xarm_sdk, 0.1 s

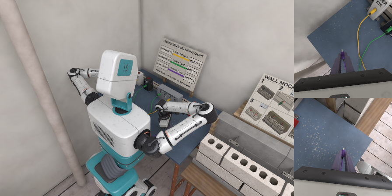R 337 -145 67, 14 -25 -96, -90 -44 -2, 13. L 360 401 101, 15 25 -96, 85 -52 0, 14. Base. Camera -391 -615 1130, 55 52 -66, 69 -72 0
right.set_servo_cartesian([337.3, -144.9, 66.9, -179.1, -16.5, -64.0])
right.set_gripper_position(88)
left.set_servo_cartesian([359.6, 400.7, 101.2, -179.9, -17.1, 58.6])
left.set_gripper_position(90)
base.move(0.0, 0.0, 0.0)

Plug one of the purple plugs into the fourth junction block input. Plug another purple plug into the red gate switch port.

right.set_servo_cartesian([349.7, -145.4, 73.9, -178.6, -16.4, -58.1])
right.set_gripper_position(3)
left.set_servo_cartesian([375.4, 366.6, 107.2, -179.9, -17.1, 51.1])
left.set_gripper_position(2)
base.move(0.2, 0.0, 0.0)
